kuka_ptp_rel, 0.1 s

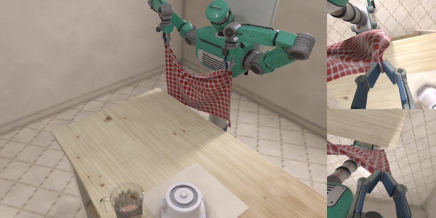R joints 156 55 64 130 -44 -93 67, 280 -274 1296, 0 0 -100, 0 -100 0, 3. L joints 154 50 70 132 -40 -90 -105, 252 231 1297, -1 1 -100, 0 100 1, 6. Torso joints 419. Base. Camera 1409 1129 2040, -50 -64 -58, -78 62 -2

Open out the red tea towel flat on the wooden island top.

R: PTP_REL {A1 -2.46, A2 0.28, A3 -0.29, A4 0.81, A5 -2.56, A6 1.43, A7 0.37}
R: GRIP(5.8)
L: PTP_REL {A1 -1.69, A2 -0.06, A3 -1.35, A4 0.92, A5 -2.57, A6 1.81, A7 0.12}
L: GRIP(5.5)
